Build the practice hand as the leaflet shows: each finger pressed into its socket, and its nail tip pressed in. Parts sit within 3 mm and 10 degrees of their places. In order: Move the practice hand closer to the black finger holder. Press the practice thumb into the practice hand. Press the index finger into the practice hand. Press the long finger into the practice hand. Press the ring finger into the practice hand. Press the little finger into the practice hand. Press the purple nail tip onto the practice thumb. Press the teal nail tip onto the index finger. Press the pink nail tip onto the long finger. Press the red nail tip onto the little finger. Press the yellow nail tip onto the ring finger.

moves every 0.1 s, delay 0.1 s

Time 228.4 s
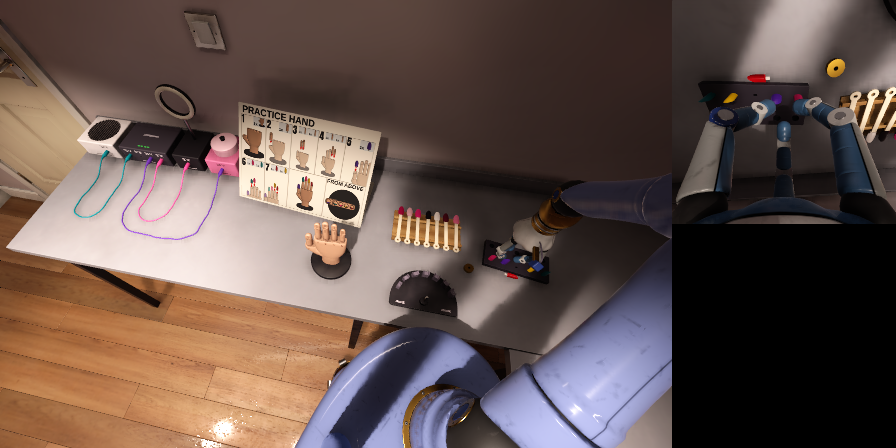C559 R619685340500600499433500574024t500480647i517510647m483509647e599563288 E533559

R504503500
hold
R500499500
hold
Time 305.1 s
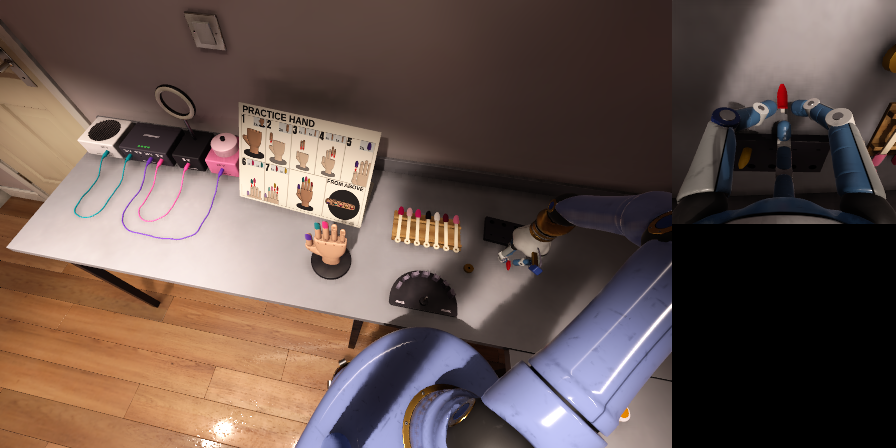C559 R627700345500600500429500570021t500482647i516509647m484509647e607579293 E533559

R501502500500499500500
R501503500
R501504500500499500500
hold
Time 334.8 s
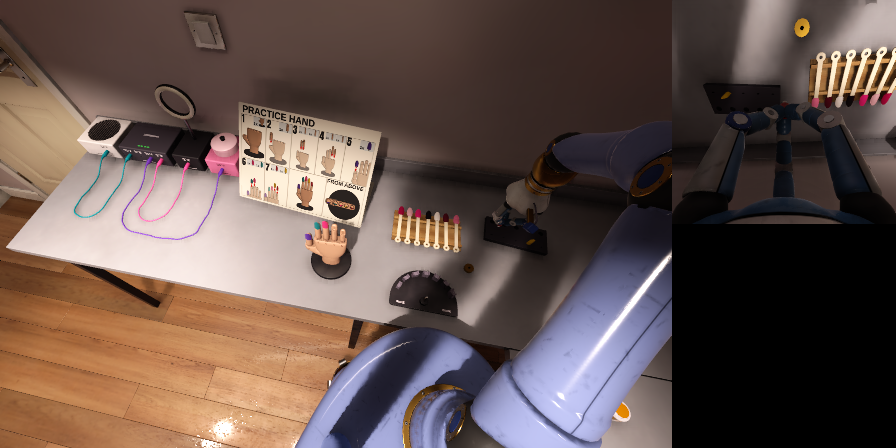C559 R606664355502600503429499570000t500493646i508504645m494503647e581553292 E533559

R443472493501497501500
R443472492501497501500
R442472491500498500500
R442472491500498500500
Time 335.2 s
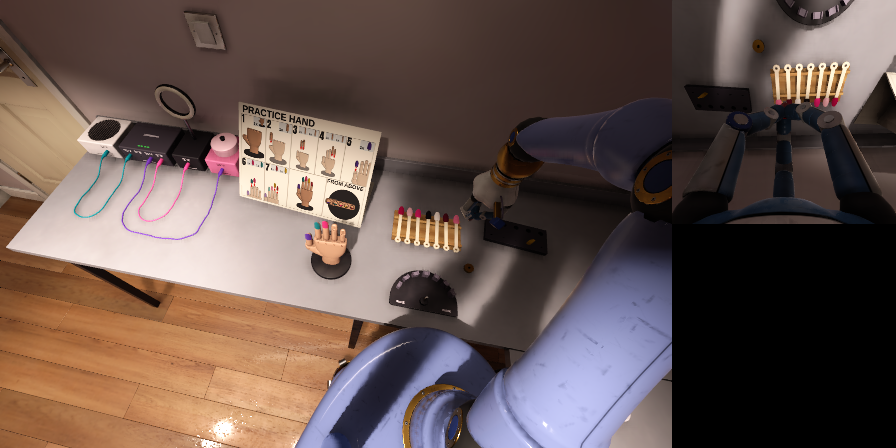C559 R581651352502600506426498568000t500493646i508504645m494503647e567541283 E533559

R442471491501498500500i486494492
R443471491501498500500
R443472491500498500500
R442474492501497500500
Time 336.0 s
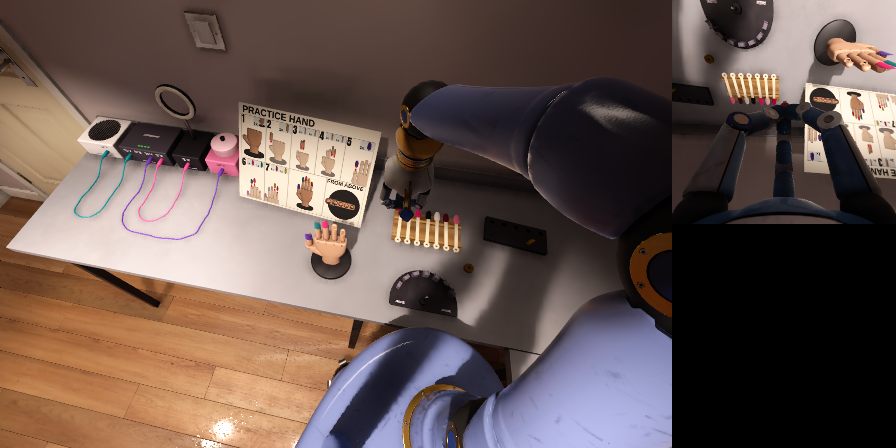C559 R530629343504599510422497563000t500494646i507504645m494504647e549531266 E533559

R453509493501498500500
R463512495
R473512496500499501500
R483508498
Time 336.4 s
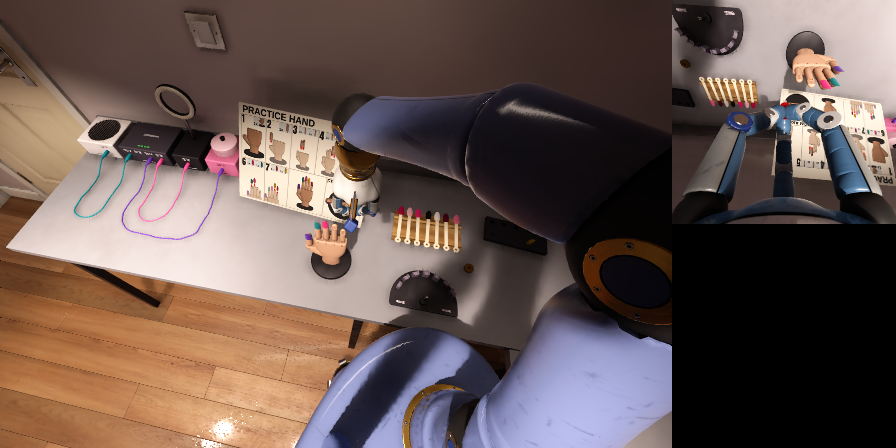C559 R509632340505599511421497561000t500494646i507505645m493503647e543533270 E533559

R490504499501499501500
hold
hold
R500500500m517489487
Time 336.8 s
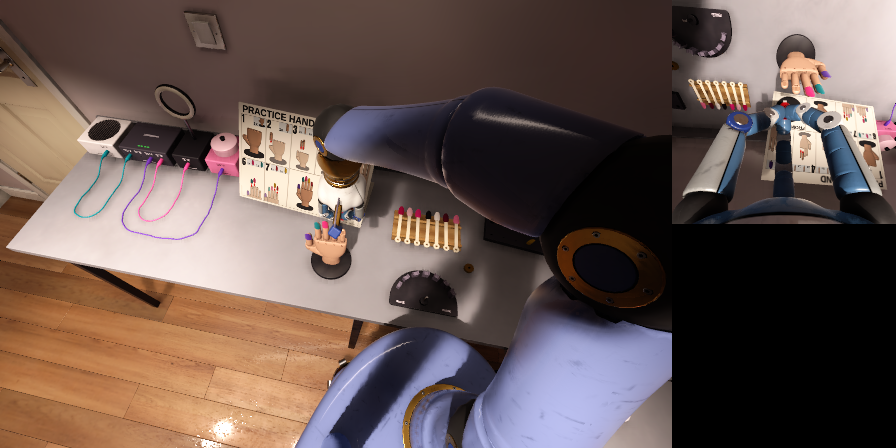C559 R503634339504599512420496560000t500494646i507505645m493503647e542534272 E533559

hold
hold
hold
R501504500502499499500
R501510499505497499500
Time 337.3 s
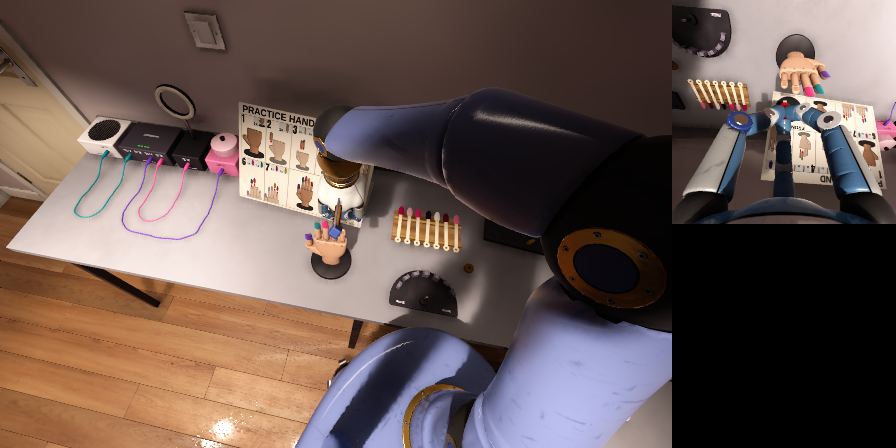C559 R503634339504599512420495560000t500494646i507505645m493503647e542534272 E533559

R500518498504498499500
R500524499502499499500
R501527501
R501526500
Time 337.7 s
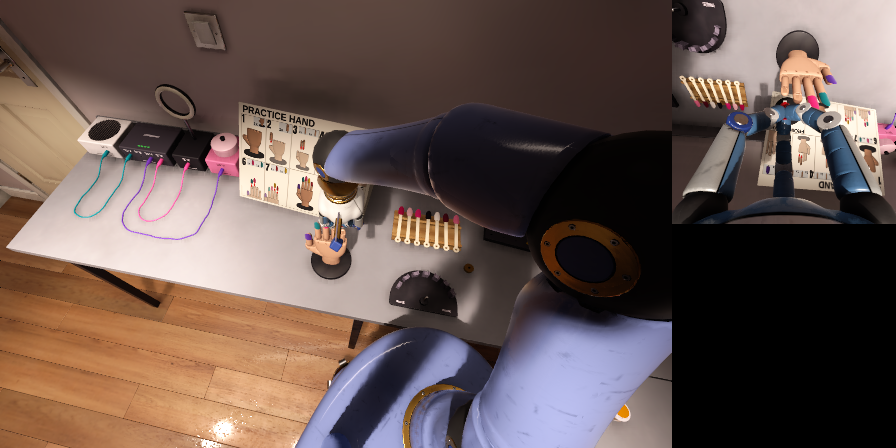C559 R504643339505598517418494557000t500494646i507504645m493503647e540534273 E533559

R500519501
R500511502
R500505502
hold
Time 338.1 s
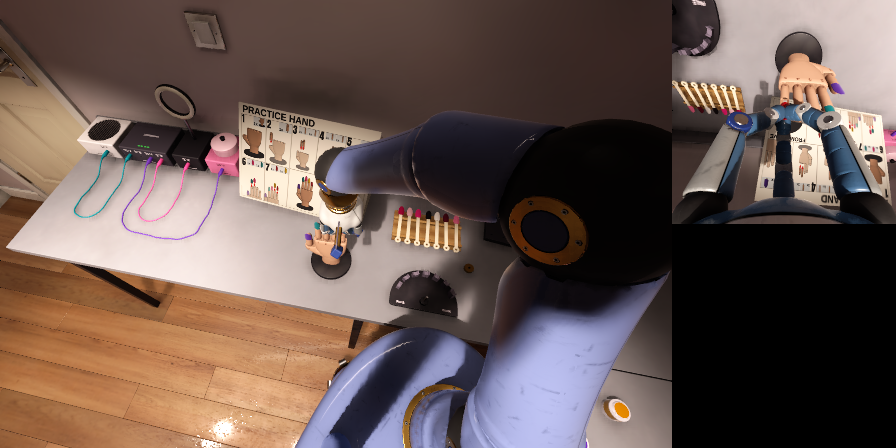C559 R504651339505598517418494557000t500494646i507504645m493503646e539537278 E533559

hold
hold
Rt499511494i487496493
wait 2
R501501500501500500500
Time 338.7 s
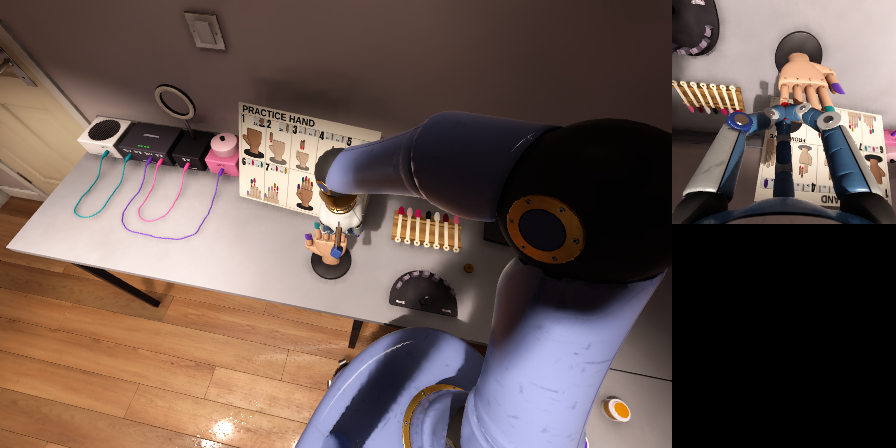C559 R504651340505598517418494557000t500494646i507505645m493503647e539537279 E533559

R501503499
R501503499t499511494
R500502500t499511494i488496493
R500502500t499511494
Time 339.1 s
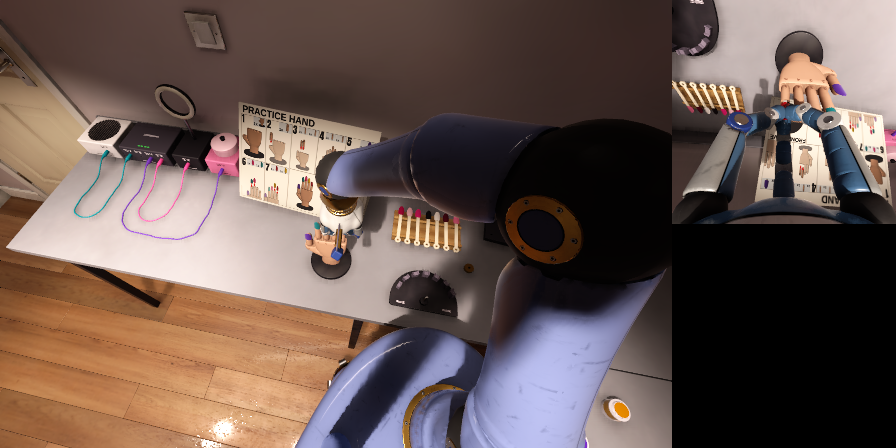C559 R504652339505598518418493557000t500494646i507505645m493503647e539537279 E533559

R500502500t499510494
Rt499510494m518489487
R501501500t499510494
Rt499510494
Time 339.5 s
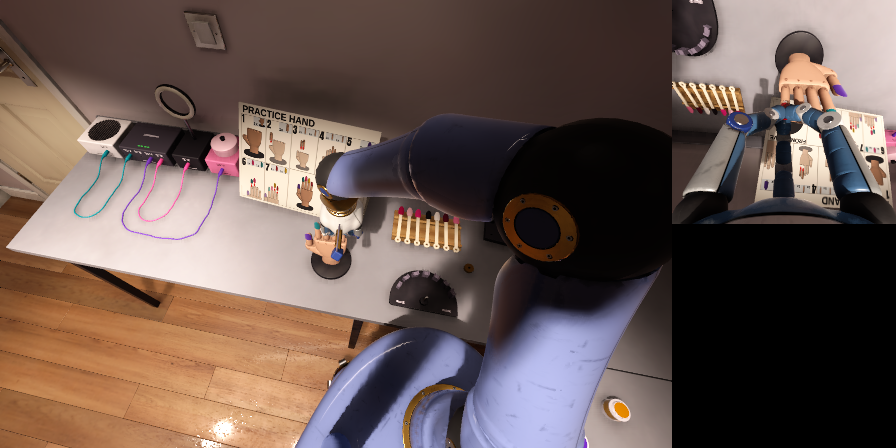C559 R504652340505598518418493557000t500494646i507505645m493503647e538537279 E533559

Rt499510494
Rt499510494
Rt499510494
Rt498510494
Rt498510494i489496494
Rt498510494
R500502500t498510494
R500503500t498510494
R500504500500501500500t498510494
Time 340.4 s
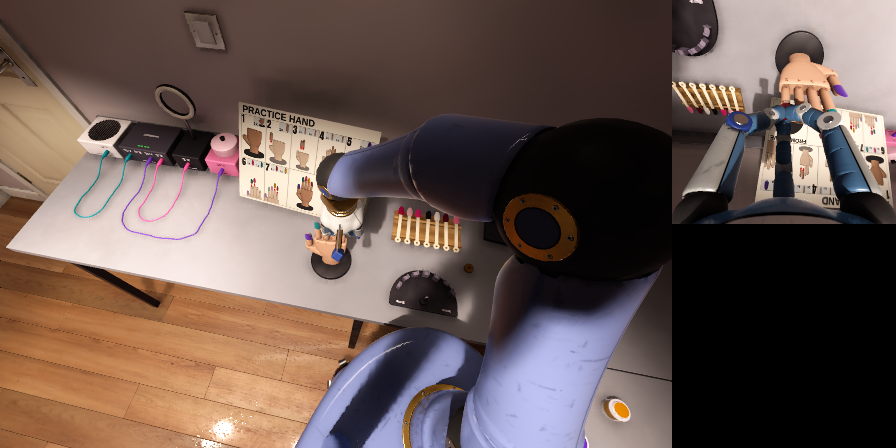C559 R504653340505598518418493557000t500494645i507505645m493503646e538537279 E533559

R500505500t498510494
R500505500500500500500t498510495
R500505500t498510495m519489487
Rt498510494
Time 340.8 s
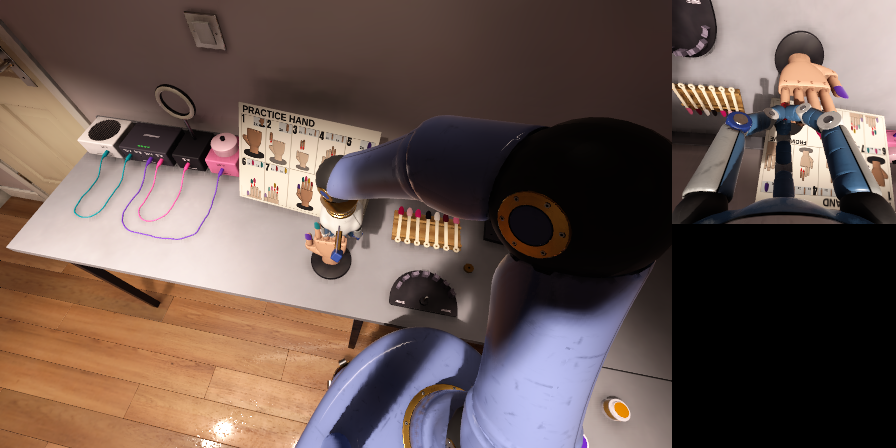C559 R504654340505598519418493557000t500494645i507505645m493503646e538538280 E533559

Rt498510494
Rt498510494
Rt498510495
Rt498510495
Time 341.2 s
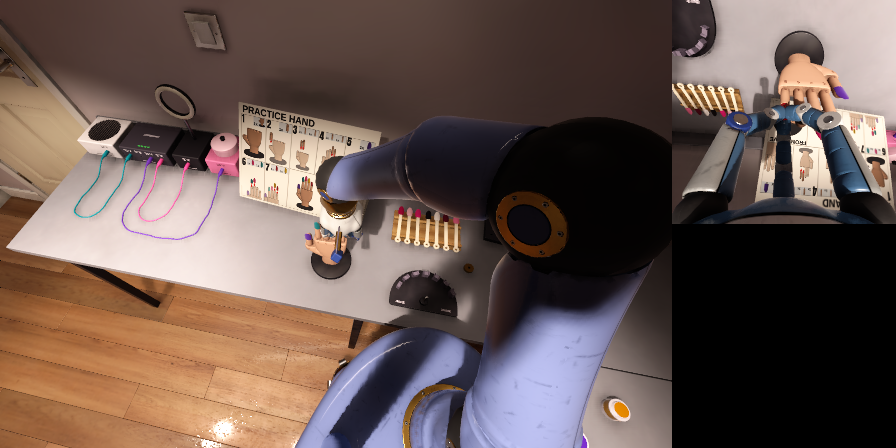C559 R504654340505598519418493557000t500494646i507505645m493503646e538538280 E533559

Rt498510495
Rt498510494
R501501500t498510494
R500499500t498510494
R500499500t498510494m519489486
R500498500t498510494
Rt498510494i490496494
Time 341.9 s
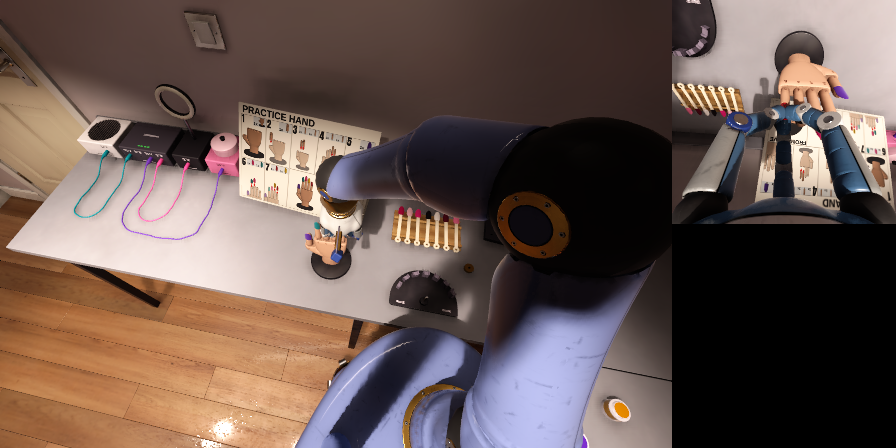C559 R504654339505598518418493557000t500494646i507505645m493503646e538538280 E533559

Rt498510494
Rt498510494
Rt498510494
Rt498510494
Rt498510494
Rt498508496i492498496m515491490
Rt499503499i497499499m505497497
Rt500499500i501500500m499500500
Rt500499500i501501500m499501500
Rt500498499i502501499m499501499
